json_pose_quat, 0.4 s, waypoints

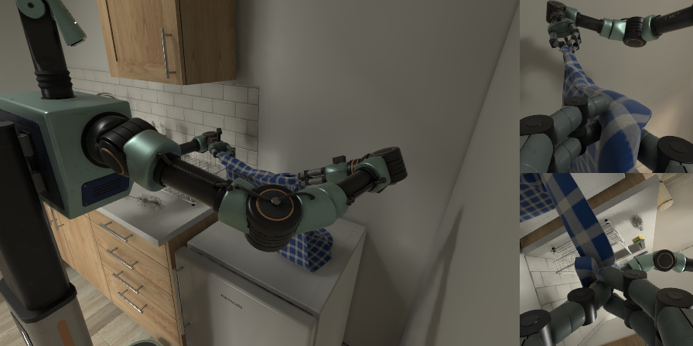R 433 -472 341, 7 89 -45, -91 25 34, 0, tips 0 -5 145, 12 4 148, -12 4 147. L 518 -117 308, -51 -86 2, -86 51 3, 0, tips 0 3 146, 12 -5 148, -12 -6 147. Camera -232 -759 683, 76 50 -41, 56 -83 2
{"right": {"position": [0.433, -0.472, 0.341], "rotation": [0.308, -0.443, 0.727, 0.424], "gripper": 0.000, "thumb": [0.000, -0.005, 0.145], "index": [0.012, 0.004, 0.148], "middle": [-0.012, 0.004, 0.147]}, "left": {"position": [0.518, -0.117, 0.308], "rotation": [0.625, 0.355, -0.603, 0.345], "gripper": 0.000, "thumb": [0.000, 0.003, 0.146], "index": [0.012, -0.005, 0.148], "middle": [-0.012, -0.006, 0.147]}}

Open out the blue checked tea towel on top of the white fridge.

{"right": {"position": [0.407, -0.465, 0.315], "rotation": [0.280, -0.436, 0.715, 0.469], "thumb": [0.000, 0.017, 0.132], "index": [0.012, -0.017, 0.137], "middle": [-0.012, -0.015, 0.137]}, "left": {"position": [0.496, -0.110, 0.280], "rotation": [0.641, 0.344, -0.602, 0.328], "thumb": [0.000, -0.021, 0.131], "index": [0.012, 0.015, 0.136], "middle": [-0.012, 0.014, 0.137]}}
